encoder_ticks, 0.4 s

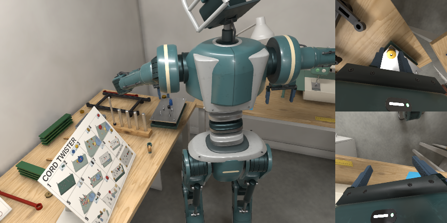R joints 65 88 -92 135 -110 72 -130, 274 -332 111, 0 0 -100, 0 100 0, 110. L joints 51 42 -62 87 63 -88 -131, 490 249 61, 0 -1 -100, 17 -98 1, 39. Torso joints 447. Base. Camera -903 210 869, 84 2 -55, -3 -100 -7
2787,3049,1004,3584,793,2867,573,110,2629,2528,1343,3041,2762,1048,552,39,447,0,0,2048

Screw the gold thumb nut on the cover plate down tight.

2787,3049,1004,3584,793,2867,573,110,2604,2514,1386,3037,2738,1025,864,39,447,0,0,2048
